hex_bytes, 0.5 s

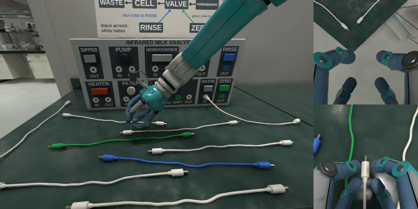R -76 219 341, -70 70 -13, 36 51 78, 22, tips 0 -17 123, 17 0 123, 0 18 123, -18 0 123. L -318 -70 137, 0 100 0, 100 0 8, 40, tips 0 27 123, 27 0 123, 0 -27 123, -27 0 123. Base. Head -5 26. Camera 271, 0 44 90, 100 0 0

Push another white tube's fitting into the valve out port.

7C18368757DD81B817D2C800800800800800800800800800800800800800800800800800800ADA800800800800800800800800800800800800800800800800800
